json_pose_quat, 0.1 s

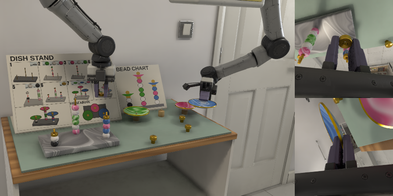R 122 -94 916, -64 63 -44, 31 -30 -90, 4. L 119 383 988, 0 0 -100, -41 -91 0, 20. Base. Camera -898 745 1304, 84 -46 -29, -46 -88 5
{"right": {"position": [0.122, -0.094, 0.916], "rotation": [0.489, -0.781, -0.329, 0.204], "gripper": 0.004}, "left": {"position": [0.119, 0.383, 0.988], "rotation": [0.000, 0.977, -0.212, 0.000], "gripper": 0.020}, "base": [0.000, 0.000, 0.000]}

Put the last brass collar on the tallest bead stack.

{"right": {"rotation": [0.489, -0.781, -0.330, 0.203], "gripper": 0.000}, "left": {"position": [0.107, 0.423, 0.998], "rotation": [0.000, 0.991, -0.130, 0.000], "gripper": 0.000}}
